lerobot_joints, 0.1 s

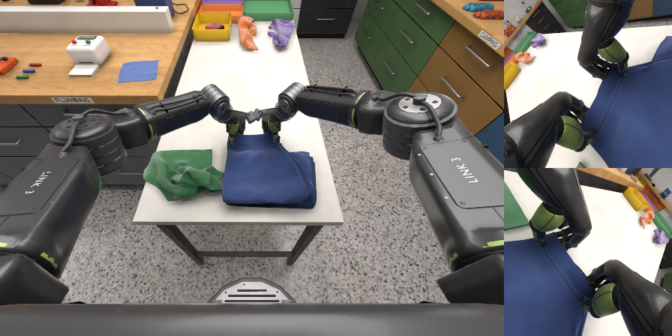R joints 82 13 -111 53 88 -42 21, 629 -69 57, -17 -8 -98, 89 42 -18, 13, tips 15 34 124, 21 62 125, 4 62 125, -13 61 122, -28 63 109. L joints 74 15 -93 57 70 -51 23, 619 57 60, -16 8 -98, -89 42 18, 16, tips 15 -32 124, 21 -64 125, 4 -62 125, -12 -62 121, -28 -64 109. Torso joints 473. Base. Head 0 55. Camera 98 0 630, 57 0 -82, 0 -100 0
{"right_j1.pos": 82.4, "right_j2.pos": 12.6, "right_j3.pos": -111.5, "right_j4.pos": 52.7, "right_j5.pos": 88.2, "right_j6.pos": -41.7, "right_j7.pos": 20.8, "right_grip.pos": 13, "right_thumb_x.pos": 14.9, "right_thumb_y.pos": 34.0, "right_thumb_z.pos": 124.1, "right_index_x.pos": 21.2, "right_index_y.pos": 62.0, "right_index_z.pos": 125.2, "right_middle_x.pos": 3.8, "right_middle_y.pos": 61.7, "right_middle_z.pos": 125.4, "right_ring_x.pos": -12.7, "right_ring_y.pos": 60.7, "right_ring_z.pos": 121.8, "right_little_x.pos": -27.8, "right_little_y.pos": 62.6, "right_little_z.pos": 109.4, "left_j1.pos": 74.4, "left_j2.pos": 14.9, "left_j3.pos": -92.8, "left_j4.pos": 57.2, "left_j5.pos": 69.9, "left_j6.pos": -51.0, "left_j7.pos": 23.1, "left_grip.pos": 17, "left_thumb_x.pos": 15.1, "left_thumb_y.pos": -31.9, "left_thumb_z.pos": 123.9, "left_index_x.pos": 20.8, "left_index_y.pos": -63.9, "left_index_z.pos": 125.2, "left_middle_x.pos": 4.3, "left_middle_y.pos": -62.5, "left_middle_z.pos": 125.1, "left_ring_x.pos": -12.5, "left_ring_y.pos": -62.0, "left_ring_z.pos": 121.5, "left_little_x.pos": -27.8, "left_little_y.pos": -64.0, "left_little_z.pos": 109.3, "t1.pos": 472.7, "forward.pos": 0.0, "left.pos": 0.0, "turn_left.pos": 0.0, "pan.pos": 0.0, "tilt.pos": 55.0}

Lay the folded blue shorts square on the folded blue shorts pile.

{"right_j1.pos": 83.5, "right_j2.pos": 13.5, "right_j3.pos": -114.1, "right_j4.pos": 55.4, "right_j5.pos": 87.8, "right_j6.pos": -38.5, "right_j7.pos": 23.6, "right_grip.pos": 10, "right_thumb_x.pos": 14.9, "right_thumb_y.pos": 38.0, "right_thumb_z.pos": 123.1, "right_index_x.pos": 21.2, "right_index_y.pos": 61.0, "right_index_z.pos": 124.2, "right_middle_x.pos": 3.8, "right_middle_y.pos": 60.6, "right_middle_z.pos": 125.4, "right_ring_x.pos": -12.7, "right_ring_y.pos": 56.7, "right_ring_z.pos": 121.8, "right_little_x.pos": -27.8, "right_little_y.pos": 58.6, "right_little_z.pos": 109.4, "left_j1.pos": 74.0, "left_j2.pos": 16.3, "left_j3.pos": -93.0, "left_j4.pos": 59.6, "left_j5.pos": 68.0, "left_j6.pos": -49.2, "left_j7.pos": 25.2, "left_grip.pos": 14, "left_thumb_x.pos": 15.1, "left_thumb_y.pos": -33.9, "left_thumb_z.pos": 123.9, "left_index_x.pos": 20.8, "left_index_y.pos": -62.9, "left_index_z.pos": 125.2, "left_middle_x.pos": 3.3, "left_middle_y.pos": -62.5, "left_middle_z.pos": 125.1, "left_ring_x.pos": -12.5, "left_ring_y.pos": -59.0, "left_ring_z.pos": 121.5, "left_little_x.pos": -27.8, "left_little_y.pos": -61.0, "left_little_z.pos": 109.3, "t1.pos": 473.1, "forward.pos": 0.0, "left.pos": -0.1, "turn_left.pos": 0.0, "pan.pos": 0.0, "tilt.pos": 55.0}
